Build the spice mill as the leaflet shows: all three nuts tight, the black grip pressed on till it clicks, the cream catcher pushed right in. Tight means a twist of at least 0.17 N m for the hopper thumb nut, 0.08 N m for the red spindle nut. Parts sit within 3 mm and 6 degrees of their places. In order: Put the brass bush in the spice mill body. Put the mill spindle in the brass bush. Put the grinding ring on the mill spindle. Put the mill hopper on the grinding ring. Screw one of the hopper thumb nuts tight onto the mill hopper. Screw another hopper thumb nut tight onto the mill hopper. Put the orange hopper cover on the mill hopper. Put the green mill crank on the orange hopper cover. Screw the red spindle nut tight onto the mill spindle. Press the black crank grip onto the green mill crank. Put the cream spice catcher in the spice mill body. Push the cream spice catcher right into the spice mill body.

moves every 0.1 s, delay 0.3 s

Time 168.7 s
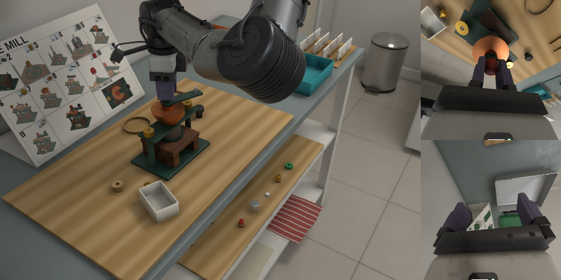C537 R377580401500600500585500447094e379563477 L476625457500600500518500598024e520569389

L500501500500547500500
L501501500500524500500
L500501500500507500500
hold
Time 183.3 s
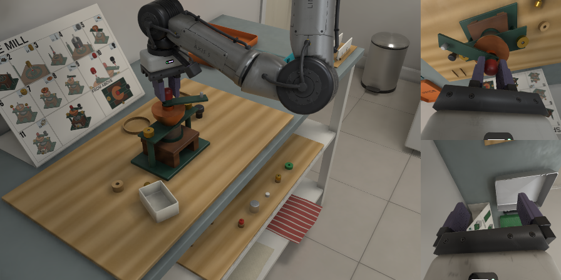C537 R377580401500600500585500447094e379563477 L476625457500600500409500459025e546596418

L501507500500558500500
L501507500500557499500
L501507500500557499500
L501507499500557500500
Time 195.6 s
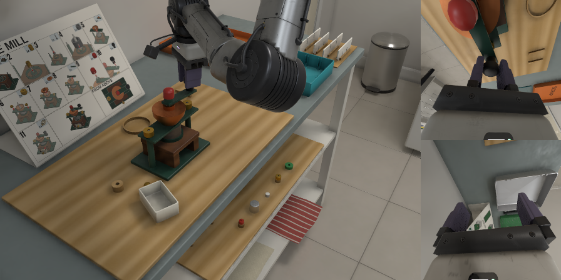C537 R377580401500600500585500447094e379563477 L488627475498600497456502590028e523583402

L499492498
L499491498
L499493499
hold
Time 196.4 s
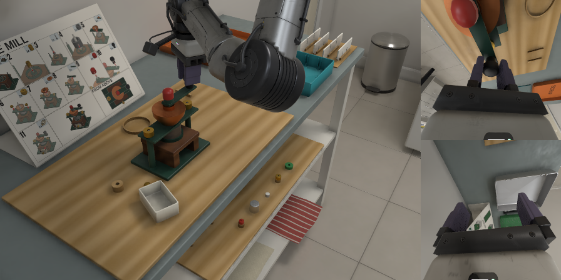C537 R377580401500600500585500447094e379563477 L488624474498600497456502590028e523583401

L499499499503500498500
L498499497506500496500
L498500496508500495500
L498501497508500495500
L499501499505500497500
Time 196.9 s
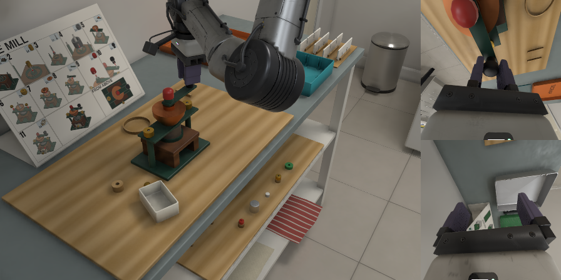C537 R377580401500600500585500447094e379563477 L488624474499600499456501590028e523583401

L499502500501500499500
L500503500499500501500
L500503500
L500502500499500501500
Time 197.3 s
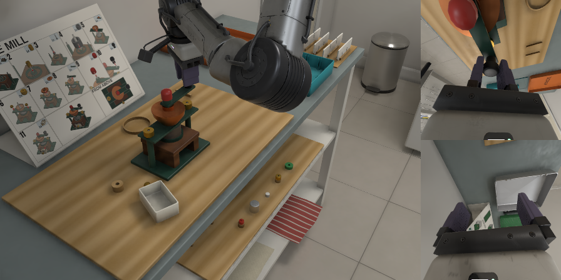C537 R377580401500600500585500447094e379563477 L487624473506600508456495590028e525581399

hold
hold
hold
L500501499501500500540
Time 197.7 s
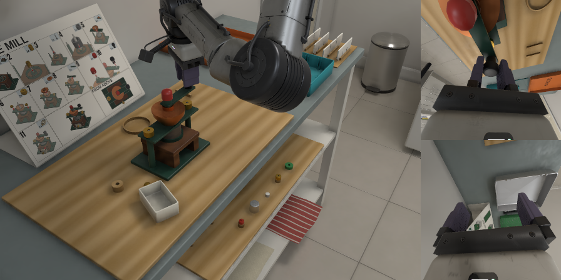C537 R377580401500600500585500447094e379563477 L487624473505600506456496590028e525581399

L500501499501500500540
L499501499500500500540
L499501500500500500540
L500500501500500500533
hold
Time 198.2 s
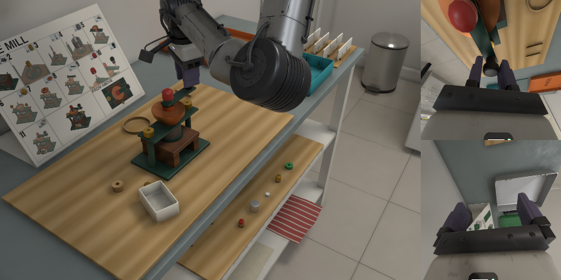C537 R377580401500600500585500447094e379563477 L487625473505600507456496590036e525581399

hold
hold
hold
hold
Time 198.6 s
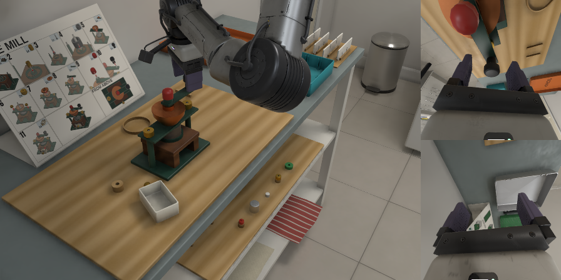C537 R377580401500600500585500447094e379563477 L487625473505600507456496590072e525581399

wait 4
L500495499
L500485499
L499478497500494500500
L496477492500482500500
L494480485500472499500
L492483480501466499500e522504499
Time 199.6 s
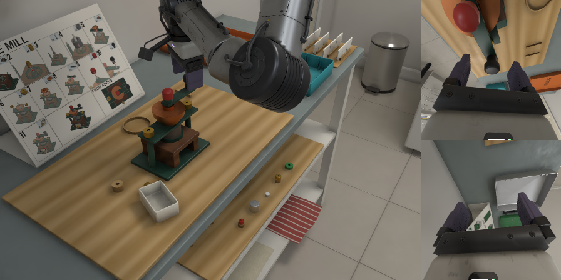C537 R377580401500600500585500447094e379563477 L487621473505600507456496589074e524580398

L491487478501464499500e524505500
L491490478501464499500e523505501
L491492478500464499500
L491494478500463499500e516499497
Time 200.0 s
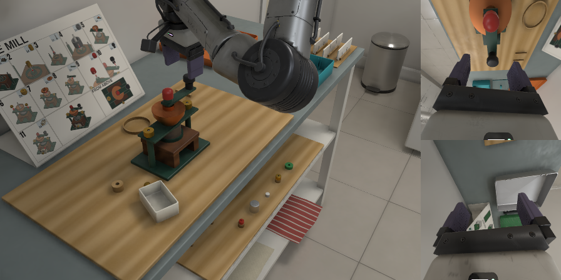C537 R377580401500600500585500447094e379563477 L485613468503600509427496569074e529581397

L492496479501463500500e512495493
L491497478501463500500e514498496
L491499479501464500500
L492500481501464500500
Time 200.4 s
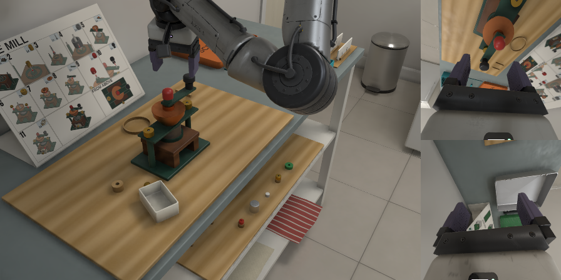C537 R377580401500600500585500447094e379563477 L481610458499599510402497522074e538582397

L492502481501463500500
L492503480501463500500
L492504481500464500500
L493504482500464500500
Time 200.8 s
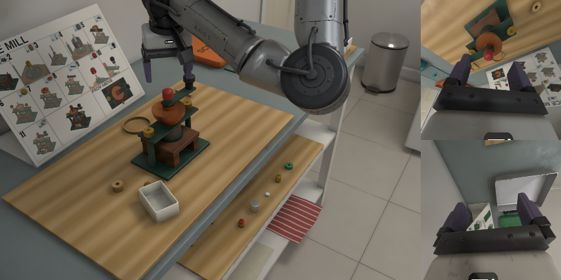C537 R377580401500600500585500447094e379564477 L477609450494599510405497469074e544583398

L493506482501463501500
L493508482501463501500
L493509483500464501500
L493510484500464501500
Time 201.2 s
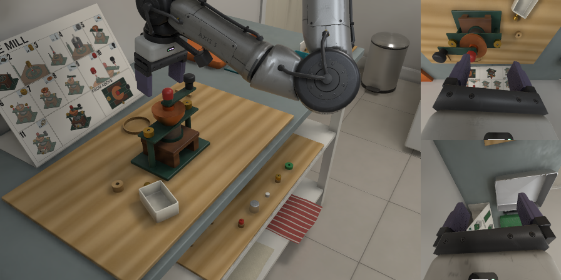C537 R377580401500600500585500447094e379564477 L474610441489599507435498424074e549586402

L494511484500464501500
L495513485500463501500
L495514486500463501500
L495515487499464502500
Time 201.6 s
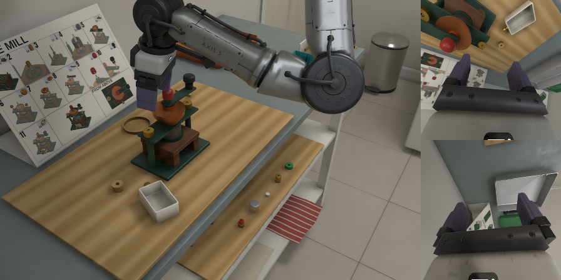C537 R377580401500600500585500447094e379564477 L471614434486599501483498401074e552591409

L496516488499464501500
L497517489499463501500
L497518490499463501500
L497519491499464501500
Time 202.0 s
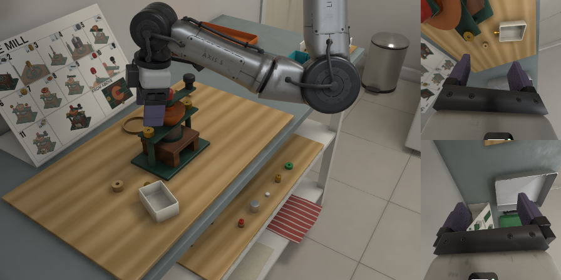C537 R377580401500600500585500447094e379564477 L469620428486599493536499407074e554596419

L498520491499464501500
L498520492499464501500
L499521494499464501500e489508535
L499523495498463501500
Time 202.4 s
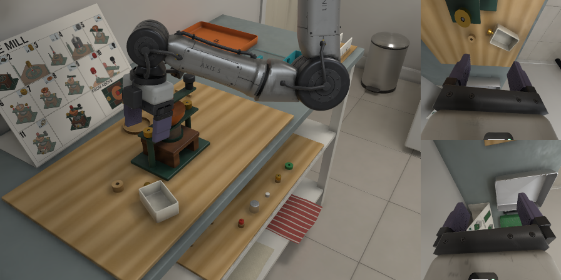C537 R377580401500600500585500447094e379564477 L468627423491599486579499439074e552600430

L500525496498463500500
L500526496499464500500
L500527497499465501500
L500529499498465500500e484501523
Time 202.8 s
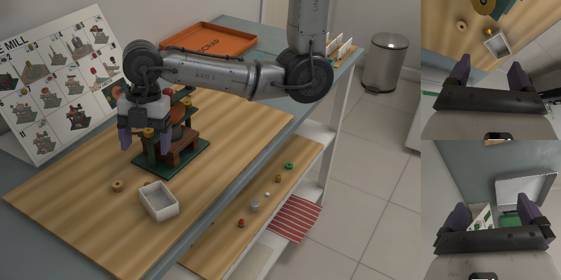C537 R377580401500600500585500447094e379563477 L467638420500598481600499495074e546604447

L500528500498472500500
L500524500499483500500
L501516500500493500500
L500507500500498500500
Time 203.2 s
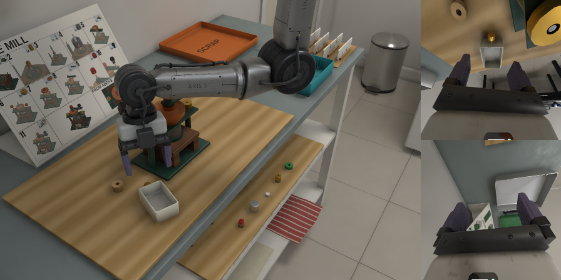C537 R377580401500600500585500447094e379563477 L467648419508598482592500540074e540605456

hold
hold
hold
hold
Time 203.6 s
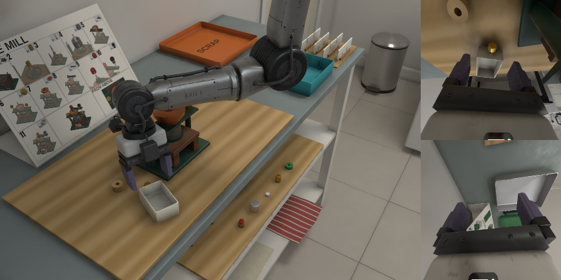C537 R377580401500600500585500447094e379564477 L467656419512598483584500554074e537604458

L500507499
L500514498
L500517499500499500500
L500516500
L500510500
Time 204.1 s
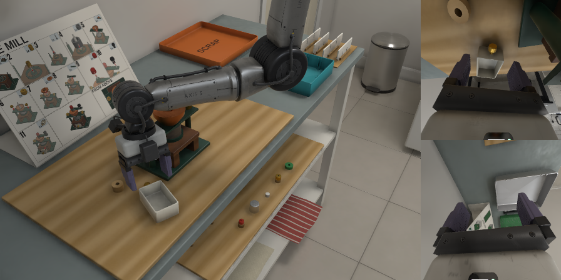C537 R377580401500600500585500447094e379564477 L467658419511598483584500554074e537604458

L500503500
hold
hold
L500500500500500500474
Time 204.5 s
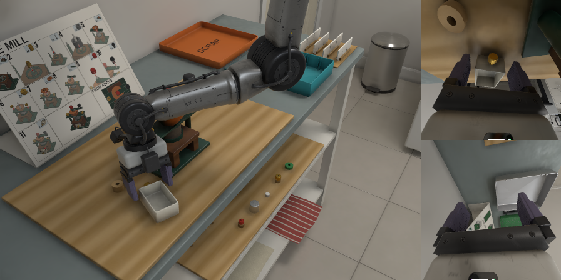C537 R377580401500600500585500447094e379564477 L467663419512598483584500555074e536604458

L500500500
hold
hold
hold
hold
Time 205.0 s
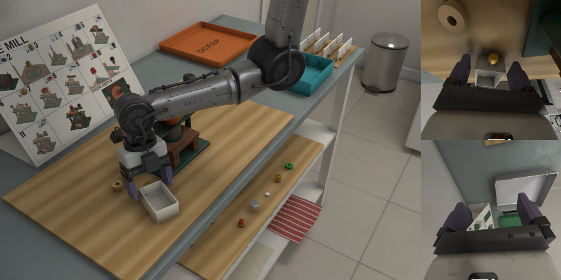C537 R377580401500600500585500447094e379564477 L467663419512598483584500555069e536604458

L500499500
L500492500
L500484500500500500490
L500481500
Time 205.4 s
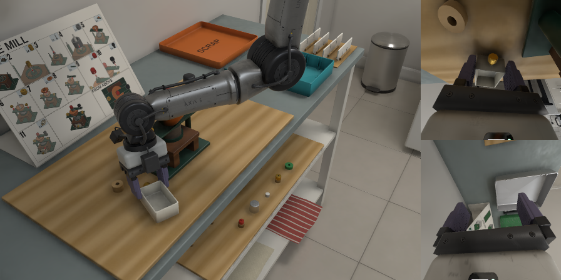C537 R377580401500600500585500447094e379564477 L467663419512598483584500555055e536604458

L500483500
L500490500
L500496500
hold
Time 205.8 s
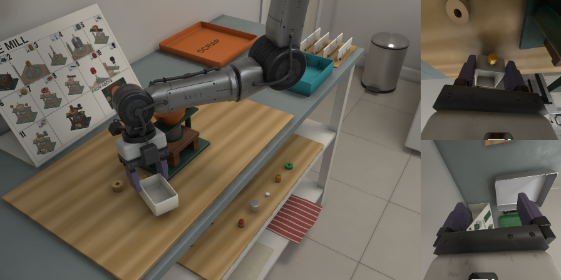C537 R377580401500600500585500447094e379564477 L467656419511598483584500555055e537604459

hold
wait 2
L507494496e508500495
L516486492
L527481490
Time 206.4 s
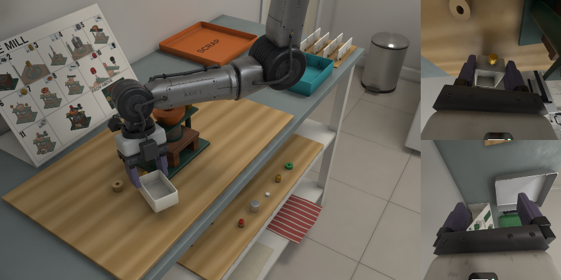C537 R377580401500600500585500447094e379564477 L467655419512598483584500555055e537604459

L531480492500502500500
L529484496500511500500
L524488499500522500500
L521492502500531500500e540495481
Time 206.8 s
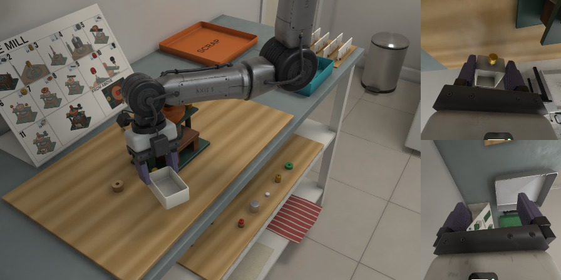C537 R377580401500600500585500447094e379563477 L475649416511598483584500554055e543605458

L520494504500535500500e542492476
L519497506500536500500e541489475
L517498507500536500500
L516499508500537500500
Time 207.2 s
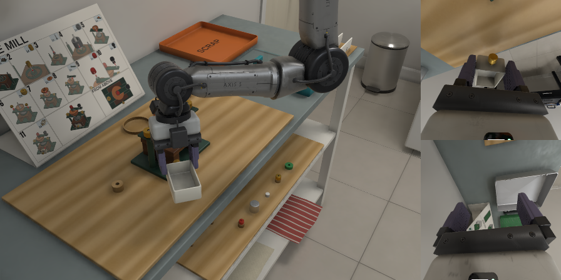C537 R377580401500600500585500447094e379563477 L485644416504598480597500522055e558603454

L515500509501537500500
L514502509501537500500
L514503510500536500500
L513503511500536500500
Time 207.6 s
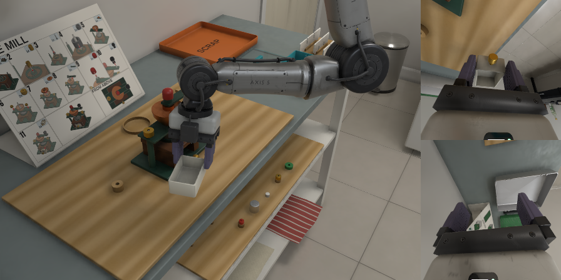C537 R377580401500600500585500447094e379563477 L493643420492598481593500463055e578597441

L513504512500537499500
L512506511500537500500
L511507512501537500500e512483474
L510508513501537500500e508485475
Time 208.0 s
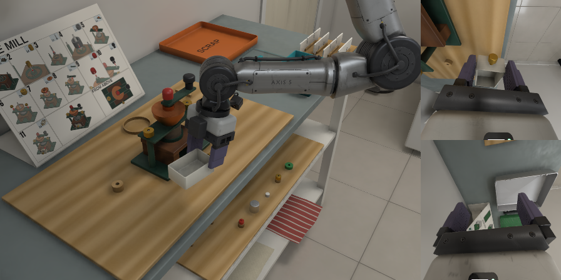C537 R377580401500600500585500447094e379563477 L498644424485598487566500425055e586591433

L510509513500537500500e504487478
L509512514500536500500
L507514514501536500500
L505517513501536500500
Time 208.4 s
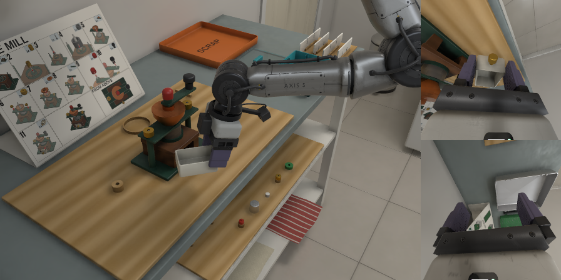C537 R377580401500600500585500447094e379564477 L503648430480598498510500401055e591583421

L502518512500534500500
L500516509500527500500
L498513506500519500500
L499507502500509500500
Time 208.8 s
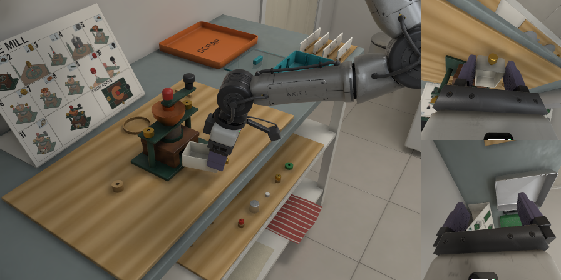C537 R377580401500600500585500447094e379564477 L506654435481598508465501406055e590581416

L500502501500503500500
hold
L500500500
hold
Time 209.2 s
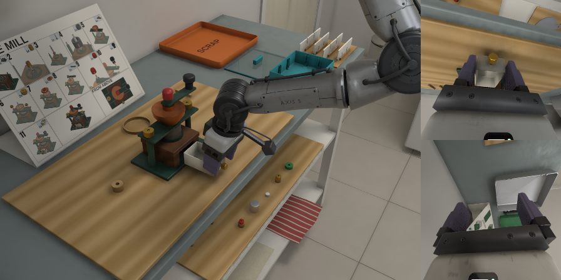C537 R377580401500600500585500447094e379564477 L505658437483598512444500417055e586582413

L498501501
L496503502
L496504502
L497504502
L498502502
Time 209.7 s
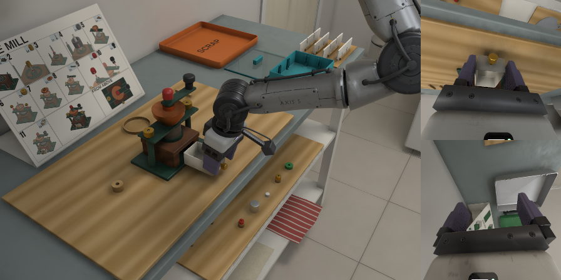C537 R377580401500600500585500447094e379564477 L505659437484598512444500417055e586582413

L497501502
L496501502
L496501502
L497501502
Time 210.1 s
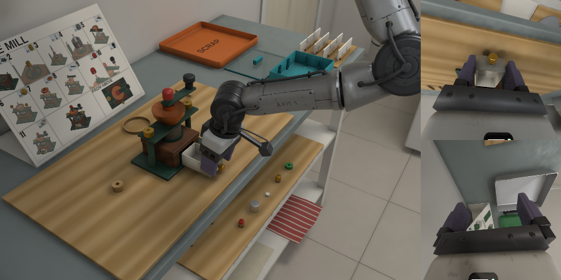C537 R377580401500600500585500447094e379564477 L503660438483598512444500417055e584583414

hold
L500500501500500500500
hold
L499500501
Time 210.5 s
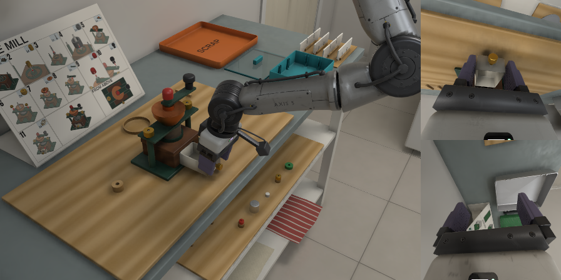C537 R377580401500600500585500447094e379564477 L502660438483598512444500417055e583584414

L494500504
L489500508
L483500512
L481500513
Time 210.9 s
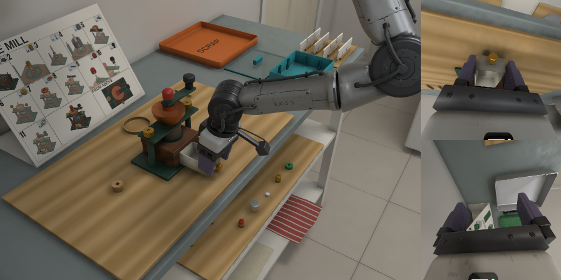C537 R377580401500600500585500447094e379564477 L501660439483598512444500417055e583585415

L481500513
L483501511
L490501507
hold
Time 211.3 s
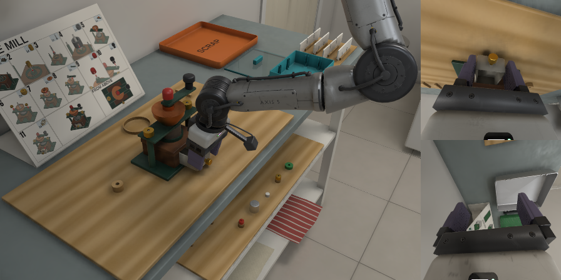C537 R377580401500600500585500447094e379564477 L495660444483598512444500417055e578588417

hold
hold
L500500500500500499515
L500500500500500499511
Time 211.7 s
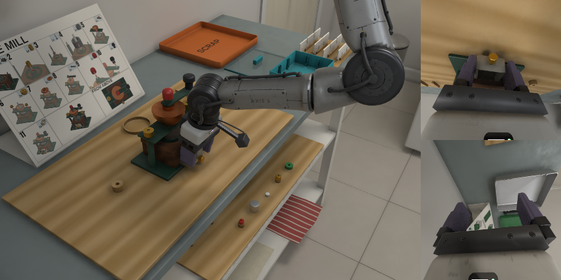C537 R377580401500600500585500447094e379564477 L491660446483598512444500417055e574591419

hold
hold
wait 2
L501500500
L506502496500500501500
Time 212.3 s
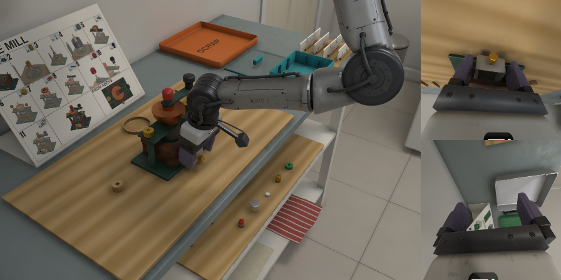C537 R377580401500600500585500447094e379564477 L491660446483598512444500417066e574591419

L511504492
L514505490500500501500
L512505491
L507503495500500501500
hold
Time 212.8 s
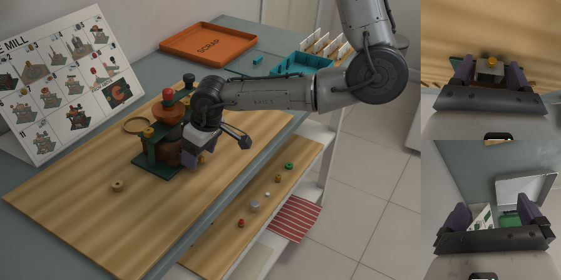C537 R377580401500600500585500447094e379564477 L494661444483598512444500417066e576589418

hold
hold
L500500500500500500463
hold
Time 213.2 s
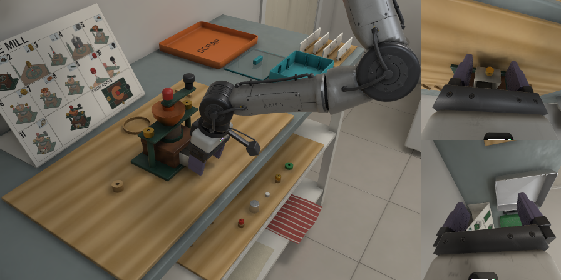C537 R377580401500600500585500447094e379564477 L497662442481598512444499417066e579588417

hold
hold
hold
hold
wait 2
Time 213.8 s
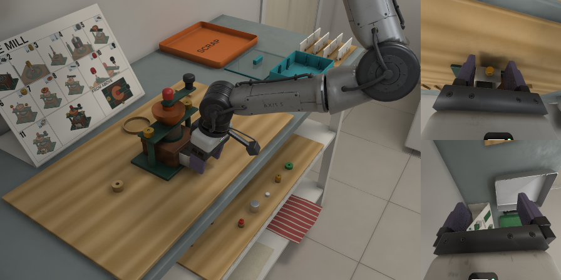C537 R377580401500600500585500447094e379564477 L497662442481598512444499417052e579588417

hold
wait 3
L498500501
L494500504
L490500507
